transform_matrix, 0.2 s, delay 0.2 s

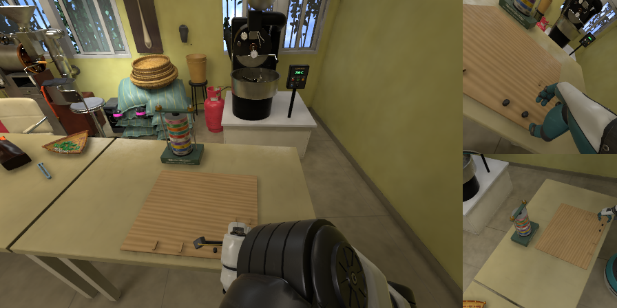R 181 -383 69, 0 0 -100, 39 -92 1, 46, tips 15 16 124, 24 77 125, 6 78 125, -10 40 66, -22 39 59. Base. Head -62 38. Camera 27 -80 748, 37 -69 -62, -88 -47 0
matrix: 0.922 0.388 0.003 0.181 0.388 -0.922 -0.004 -0.383 0.001 0.005 -1.000 0.069; gripper: 0.046; thumb: 0.015 0.016 0.124; index: 0.024 0.077 0.125; middle: 0.006 0.078 0.125; ring: -0.010 0.040 0.066; little: -0.022 0.039 0.059
base: 0.000 0.000 0.000
head: -1.079 0.671

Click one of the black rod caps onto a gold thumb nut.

matrix: 0.922 0.388 0.003 0.185 0.388 -0.922 -0.004 -0.382 0.001 0.005 -1.000 0.063; gripper: 0.040; thumb: 0.015 0.021 0.124; index: 0.024 0.072 0.125; middle: 0.006 0.073 0.125; ring: -0.010 0.041 0.066; little: -0.021 0.039 0.060
head: -1.076 0.670
